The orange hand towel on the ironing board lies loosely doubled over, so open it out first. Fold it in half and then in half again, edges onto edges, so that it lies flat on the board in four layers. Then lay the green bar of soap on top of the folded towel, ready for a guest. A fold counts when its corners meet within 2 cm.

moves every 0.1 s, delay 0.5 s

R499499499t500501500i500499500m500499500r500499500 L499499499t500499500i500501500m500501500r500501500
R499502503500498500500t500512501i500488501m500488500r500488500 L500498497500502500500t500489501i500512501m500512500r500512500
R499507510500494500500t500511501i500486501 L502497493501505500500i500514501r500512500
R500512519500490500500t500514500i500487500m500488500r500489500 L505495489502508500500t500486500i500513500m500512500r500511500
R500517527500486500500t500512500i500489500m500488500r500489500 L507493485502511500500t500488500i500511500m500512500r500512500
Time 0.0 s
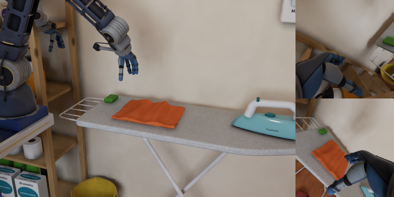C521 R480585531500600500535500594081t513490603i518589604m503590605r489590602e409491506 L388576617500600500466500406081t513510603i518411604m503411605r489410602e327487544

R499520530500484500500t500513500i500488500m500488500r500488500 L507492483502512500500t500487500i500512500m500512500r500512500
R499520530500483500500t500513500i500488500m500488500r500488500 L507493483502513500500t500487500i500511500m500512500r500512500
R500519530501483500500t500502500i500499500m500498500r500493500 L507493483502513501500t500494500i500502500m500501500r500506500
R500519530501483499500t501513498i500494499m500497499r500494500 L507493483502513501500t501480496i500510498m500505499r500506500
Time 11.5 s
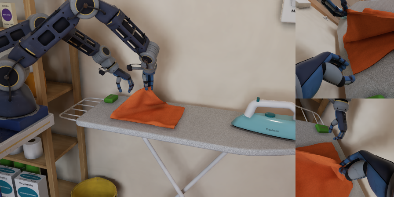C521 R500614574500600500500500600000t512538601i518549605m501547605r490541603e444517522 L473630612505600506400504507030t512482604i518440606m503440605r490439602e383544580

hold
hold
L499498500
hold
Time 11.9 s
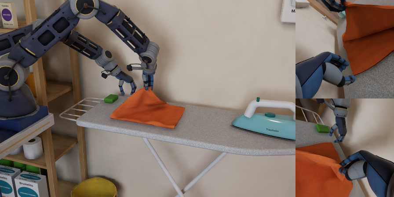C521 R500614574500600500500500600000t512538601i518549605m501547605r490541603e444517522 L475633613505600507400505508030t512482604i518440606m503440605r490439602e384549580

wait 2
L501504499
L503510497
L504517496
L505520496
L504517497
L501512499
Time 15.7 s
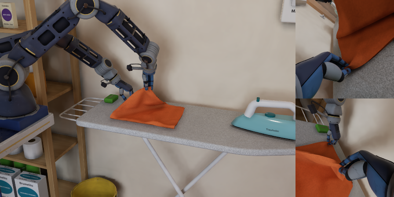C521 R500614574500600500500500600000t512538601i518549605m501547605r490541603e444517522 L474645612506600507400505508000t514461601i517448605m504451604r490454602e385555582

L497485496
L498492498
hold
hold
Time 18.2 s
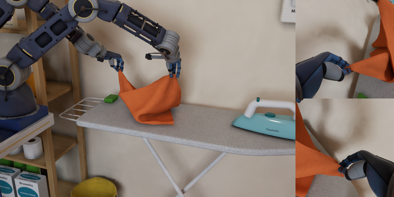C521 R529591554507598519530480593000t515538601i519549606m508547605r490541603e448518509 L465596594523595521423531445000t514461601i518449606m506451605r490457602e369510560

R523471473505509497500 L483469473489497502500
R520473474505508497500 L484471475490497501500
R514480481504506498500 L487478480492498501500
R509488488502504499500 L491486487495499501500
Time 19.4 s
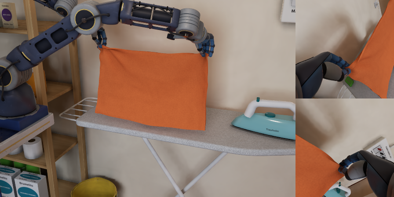C521 R555564528522592531553462576000t515538601i519549606m508548606r490541603e453526498 L451564567521598492433508426000t513461602i518449606m506451605r490458602e346492548

R498498499
hold
hold
hold
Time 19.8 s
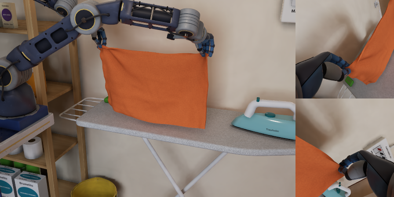C521 R555564528522592531553462576000t515538601i519549606m508548606r490541603e453526498 L451564567520598492433508426000t513461602i518449606m506451605r490458602e345492548

hold
hold
hold
hold
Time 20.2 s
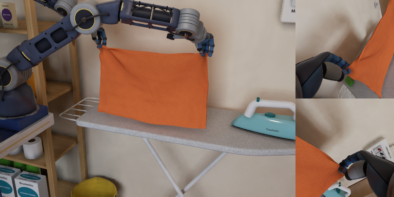C521 R555564529522592531553462576000t515538601i519549606m508548606r490541603e453526498 L451564567520598492433508426000t513461602i518449606m506451605r490458602e346492548

hold
hold
hold
hold
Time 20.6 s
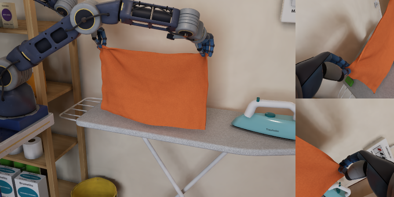C521 R555564528522592531553462576000t515538601i519549606m508548606r490541603e453526498 L451564567520598492433508426000t513461602i518449606m506451605r490458602e346492548

hold
hold
hold
hold
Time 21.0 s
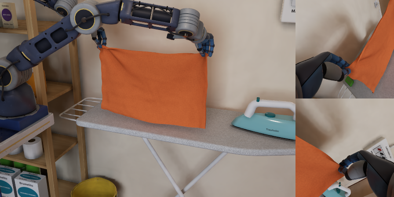C521 R555564528522592531553462576000t515538601i519549606m508548606r490541603e453526498 L451564567520598492433508426000t513461602i518449606m506451605r490458602e346492548

hold
hold
hold
hold
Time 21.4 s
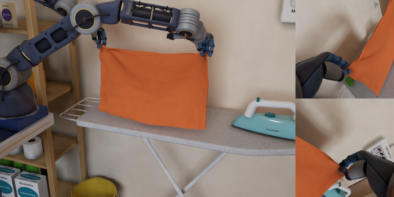C521 R555564528522592531553462576000t515538601i519549606m508548606r490541603e453526498 L451564567520598493433508426000t513461602i518449606m506451605r490458602e346492548

hold
hold
hold
hold
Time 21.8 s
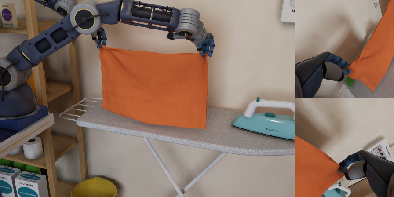C521 R555564528522592531553462576000t515538601i519549606m508548606r490541603e453526498 L451564567520598492433508426000t513461602i518449606m506451605r490458602e346492548

hold
hold
hold
hold
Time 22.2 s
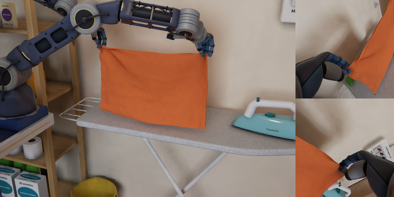C521 R555564528522592531553462576000t515538601i519549606m508548606r490541603e453526498 L451564567520598492433508426000t513461602i518449606m506451605r490458602e346492548

hold
hold
hold
hold
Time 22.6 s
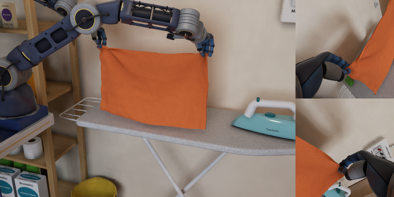C521 R555564528522592531553462576000t515538601i519549606m508548606r490541603e453526498 L451564567520598492433508426000t513461602i518449606m506451605r490458602e346492548

hold
hold
hold
hold
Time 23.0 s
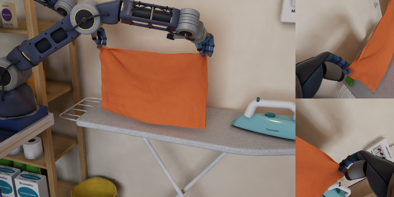C521 R555564528522592531553462576000t515538601i519549606m508548606r490541603e453526498 L451564567520598492433508426000t513461602i518449606m506451605r490458602e346492548

hold
hold
hold
hold
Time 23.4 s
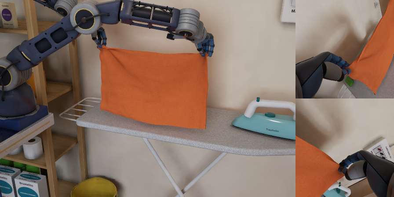C521 R555564528522592531553462576000t515538601i519549606m508548606r490541603e453526498 L451564567520598493433508426000t513461602i518449606m506451605r490458602e346492548

hold
hold
hold
R495499489 L495499489499500500500
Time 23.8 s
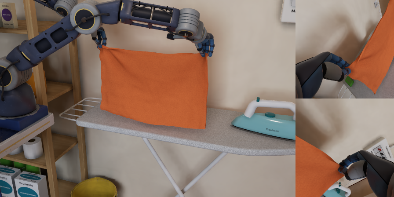C521 R555564528522592531553462576000t515538601i519549606m508548606r490541603e453526498 L451564567520598492433508426000t513461602i518449606m506451605r490458602e346492548

R491500478499500501500 L491500478498500500500
R487501466 L486501467497500501500
R485504459499500501500 L483505460497500502500
R484509456499501501500 L482510458497500501500
R485517460498500501500 L483517461496500501500
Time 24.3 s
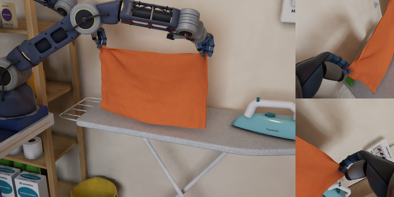C521 R555564528522592531553462576000t515538601i519549606m508548606r490541603e453526498 L451564567520598492433508426000t513461602i518449606m506451605r490458602e346492548

R489528470 L486528470497500501500
R492539480499500501500 L491539480498500501500
R496544490499500501500 L495545490
R498546497499500501500e509515498 L498546497
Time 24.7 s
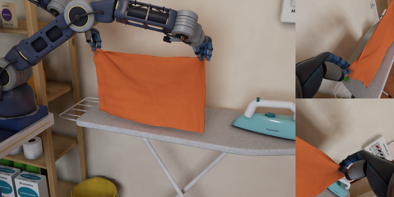C521 R550565515521593530553464576000t515538601i519549606m508548606r490541603e450523491 L446565554519597489433505426000t513461602i518449606m506451605r490458602e342490543

R500546501499501501500 L499546501i498527486
R501545505 L500546504
R503543512500501500500 L503544512502499500500
R506540519500502499500 L506540520503499500500
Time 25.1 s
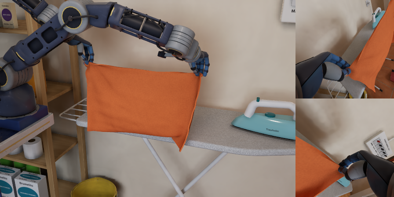C521 R546578501520594528554466577000t515538601i519549606m508548606r490541603e448524484 L440577540518597485433501426000t513461602i518449606m506451605r490458602e344490540

R510534527501503499500 L509534527504499500500
R512528533501504499500 L511528532505498500500
R513524537501505498500 L513524536506498499500
R513522538502505498500 L513522538506498499500
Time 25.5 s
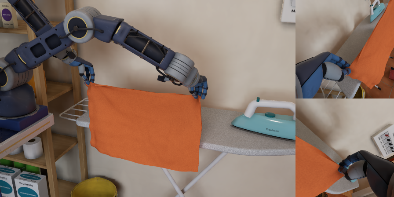C521 R546599502519595527555467577000t515538601i519549606m508548606r490541603e453532483 L440599541518597484433500426000t513461602i518449606m506451605r490458602e356496542

R513522538502505498500 L513522538506497500500m498514493
R513521538502505497500 L514522538507497500500
R513520539503505497500 L514521538507498500500
R514518540503505497500 L513519539507498499500t506468478
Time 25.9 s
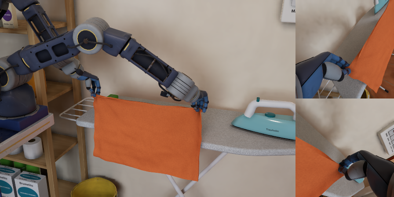C521 R551615513521594527558466574000t515538601i519549606m508548606r490541603e458540486 L445615552517598491434504425000t513461602i518449606m506451605r490458602e369506548

R514516540503507497500 L514516540507498498500i498528486m504512494
R514514541503508496500 L514514540507497498500
R515511542503508495500e505526521 L514512541508497498500
R515508543504509494500 L515510542509498497500m501513493
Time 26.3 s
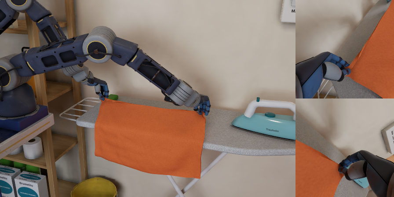C521 R557626531526593528562462569000t514538601i519549606m508548606r490541603e463549493 L451625570517598501437512423000t513461601i518449606m501452605r490458602e378516555

R515506544504510494500 L515509543509498497500r500501500
R515506542504510495500 L515508542509497496500
R514506541504510495500e497527550 L514507541508497496500
R514506538503509495500e491531556 L513506537508498497500
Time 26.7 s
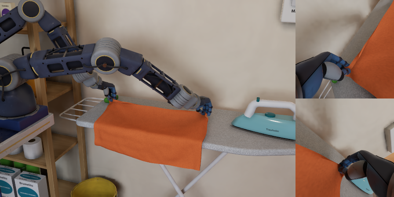C521 R564634549532590529566457561000t514538601i519548605m508548606r490541603e466560500 L458634588518598512440521423000t513460602i518449606m503452605r490458602e384527560

R510502530503507495500e492531545 L509504528506498498500
R506500519502505497500e492526527 L506502517504499498500
R503497508e495515513 L502499508
R500499502500501499500
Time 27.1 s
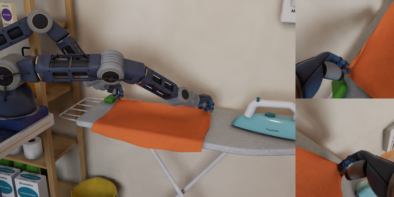C521 R571638569543586529571448548000t514538601i519548605m508548606r490541603e468573512 L465638608522594525444533424000t514460602i519449606m505452605r490459602e389539566

hold
L499499499
R499498499
hold
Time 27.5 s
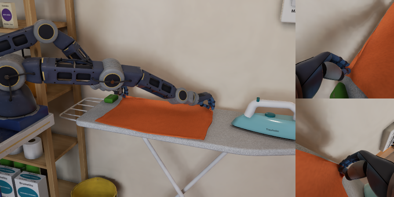C521 R576640582550582527572443538000t514538601i519548605m508549606r490541603e464585530 L470641621524591534447542426000t514460602i519449606m505452605r490459602e391549569

hold
hold
hold
R498491495500498501500 L497492495499500501500
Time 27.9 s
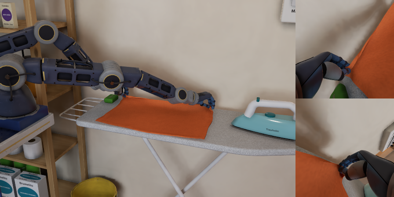C521 R576640583551582527572442538000t514538601i519548605m508549607r490541603e464586532 L470641622524591535447542426000t514460602i519449606m505452605r490459602e391549569

R496483489499497502500e505471491 L495483490498500502500
R494474483498496502500 L494474484497500503500
R491469479498494503500 L492469480495499503500
R489468474498493505500 L490468477495499503500
R488470472497493505500 L489471474495499504500
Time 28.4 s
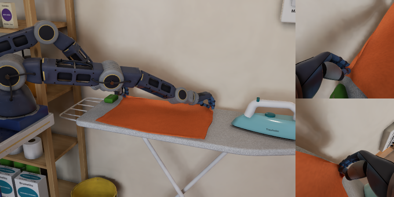C521 R576640583551582527572442538000t514538601i519548605m508549607r490541603e464586532 L470641622524591534447542426000t514460602i519449606m505452605r490459602e391549569

R488475470496494505500 L488476471495499504500e488473489
R486480467496494506500 L486480469495498503500
R485485465496494506500 L485485468495498503500
R484489463496494506500 L486489466495498504500
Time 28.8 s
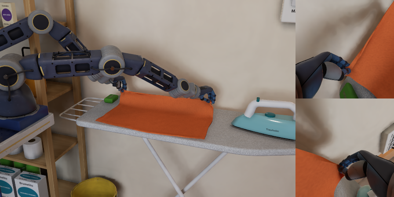C521 R573629575545584528571446545000t514538601i519548605m508549606r490541603e466570525 L468629614520594529446535423000t514460602i519449606m505452605r490459602e389538565

R484495463495495506500 L486495465496497504500t505468477
R485500463495497506500 L485501466496497503500
R485505464495498506500 L485506466495498503500
R486509465495498506500 L486510467495498503500
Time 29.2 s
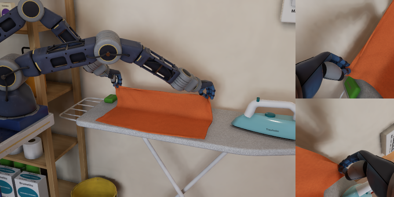C521 R568619561536589527570455555000t514538601i519548605m508548606r490541603e465554514 L462620601515596522446527420000t514460602i519449606m505452605r490459602e383525559

R486512467495498506500 L487512469495498503500
R487512470495499506500 L487512472495499503500
R491509477497500504500 L490509479497499502500
R494505486498500503500 L494506487498499501500
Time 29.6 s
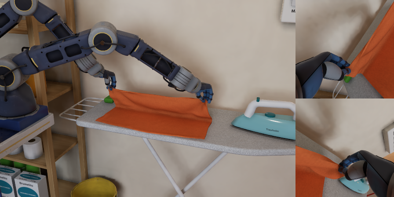C521 R562619545526594522570465562000t514538601i519548605m508548606r490541603e462545508 L456619585509598516448518416000t514460602i519449606m505452605r490459602e381519553

R496502493 L497502494
R498499498
L498499499
hold
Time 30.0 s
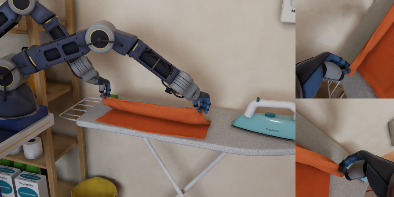C521 R556624531518597516571476566000t514538601i519548605m508548606r490541603e462543504 L451624572505599509449510414000t514461602i519449606m505452605r490459602e381518550

hold
hold
hold
R498502498502498498500 L498502496503500499500
R498507495504497496500 L496506492507499497500
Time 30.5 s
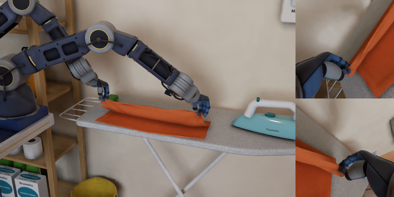C521 R555625529516598515572479566000t514538601i519548605m508548606r490541603e462543503 L450626570504600508450509414000t514461602i519449606m505452605r490459602e382518549

R497512492506497494500 L495511487511499494500
R496515491508496492500 L494515485513498492500
R497518490508495492500 L494518484513498492500m499514493
R497520490507496493500 L495520486511499493500
R497519492505498495500 L495520489506499496500
R497516493 L496517492503500499500i497529485
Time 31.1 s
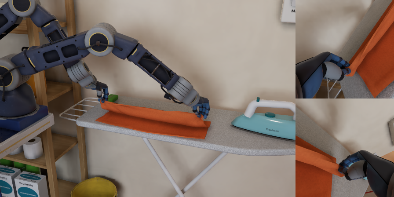C521 R555628528519596519569473567000t514538601i519548605m508548606r490541603e462545500 L450628568507599515451517414000t514460602i519449606m505452605r490459602e383519546

R497511495 L497511495
R498506497 L497507497500500500500
R498502499
hold
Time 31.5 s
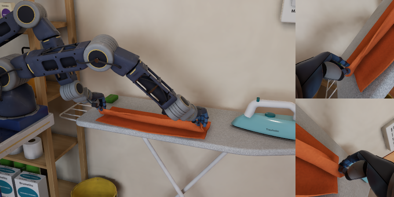C521 R554637524528591531561459567000t514538601i519548605m508548606r490541603e463554489 L448636562517593532456536418000t512460602i518449606m500453605r490459602e391528537

L499499500
hold
R499499499
hold
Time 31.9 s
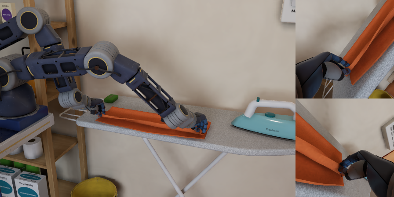C521 R554641523529590532561457567000t514538601i519548605m508548606r490541603e464559486 L447641560517593533456537419000t513460602i519449606m500453605r490459602e394533534

hold
L498499500
R499498500
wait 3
Rt504528482i497477489m497487493r500501500 Lt505472481i497526487m504511494r500499500
Rt501511494i498490495m497496496r500508500 Lt502490494i498513494m503502497r499491501
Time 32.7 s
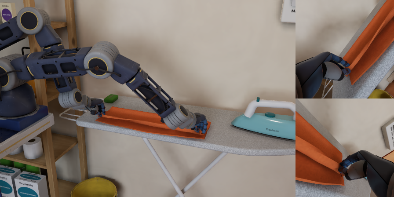C521 R554642523529590532561457567000t514538601i519548605m508548606r490541603e464559486 L447641561517593533456537418000t513460602i519449606m500453605r490459602e394534535

Rt499488502i500506499m497508499r500515500 Lt500513502i499496499m502491500r500485500
Rt498480503i499512500m498512499r500518500 Lt499522503i499491499m501487500r500483500
Rt499477503i499512500m497512500r500511500 Lt499524503i499490499m501487500
Rt499485501m498507500r500506500 Lt500516501m501492500r500493500
Rt500495500i500502500m499502500 Lt500505500i500497500m500498500
Rt500501500
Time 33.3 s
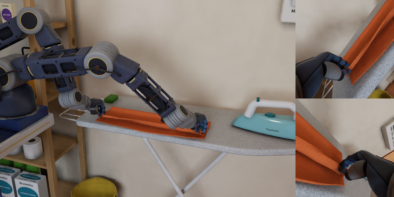C521 R554641523529590532561457567000t514538602i519549606m507549606r489543603e464559486 L447641561517593533456537418000t513460602i519449606m503453605r489457603e394534535

Lt500498500i500501500
Li500501500
hold
hold
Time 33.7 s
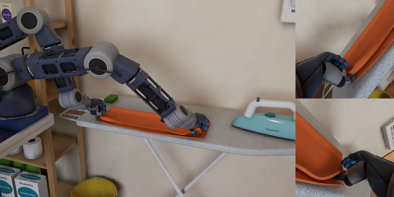C521 R554641523529590532561457567032t512516604i517561605m503561605r489560603e464559486 L447641561517593533456537418033t513484604i518439605m504438605r489440603e394534535

R499496499 L499496499
R498491498 L498491498
R498484497 L498484497
R498478497 L498478497
R497475497 L498476497
R497475496 L498476496
R498479496 L497480497
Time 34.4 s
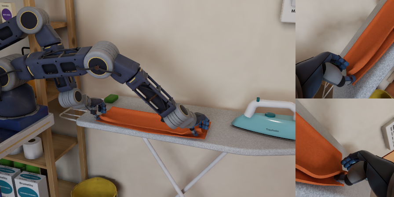C521 R554641523529590532561457567030t513518604i518561605m503561605r489561603e464559486 L447641561517593533456537418030t513482604i518440605m503439605r489439603e394533535

R498485497 L498486498
R498492499 L499492498
R499496499 L499496499
hold
